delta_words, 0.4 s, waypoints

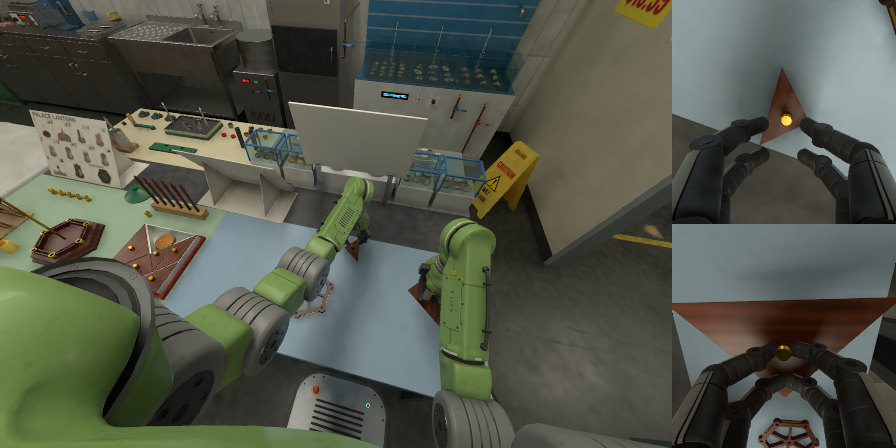R 255 640 253, 0 100 0, -20 0 -98, 8, tips 18 -12 145, 18 12 145, -18 6 145, -18 -3 146. L 67 753 506, 0 100 0, -99 0 -13, 30, tips 19 23 147, 18 -23 147, -18 -23 146, -18 23 146. Base. Camera 1660, 0 79 61, 100 0 0

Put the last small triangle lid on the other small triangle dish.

R right 0 tipaway 0 close 8t500528484i500458469m500459468r500540467 L left 4 down 30 away 5 tipnear 1i500500500m500500500r500500500 B500500500
